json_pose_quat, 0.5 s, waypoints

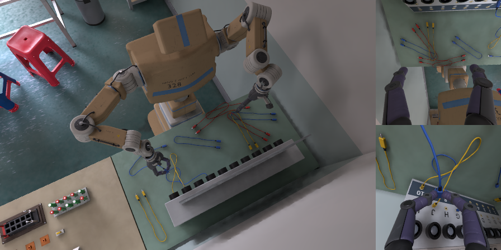R 450 -289 954, 45 22 -87, -43 90 1, 6, tips 0 -9 145, 0 14 145. L 394 193 1197, 0 0 -100, 0 -100 0, 126, tips 0 75 146, 0 -74 147. Base. Camera 663 -278 2144, -31 16 -94, 45 89 1
{"right": {"position": [0.450, -0.289, 0.954], "rotation": [0.250, -0.210, 0.943, 0.059], "gripper": 0.006, "thumb": [0.000, -0.009, 0.145], "index": [0.000, 0.014, 0.145]}, "left": {"position": [0.394, 0.193, 1.197], "rotation": [0.001, -1.000, 0.000, 0.001], "gripper": 0.126, "thumb": [0.000, 0.075, 0.146], "index": [0.000, -0.074, 0.147]}, "base": [0.000, 0.000, 0.000]}

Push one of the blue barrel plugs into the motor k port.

{"right": {"position": [0.512, -0.307, 0.949], "rotation": [0.257, -0.016, 0.966, 0.004], "gripper": 0.000, "thumb": [0.000, 0.007, 0.137], "index": [0.000, -0.010, 0.132]}, "left": {"rotation": [0.000, -1.000, 0.000, 0.001]}}
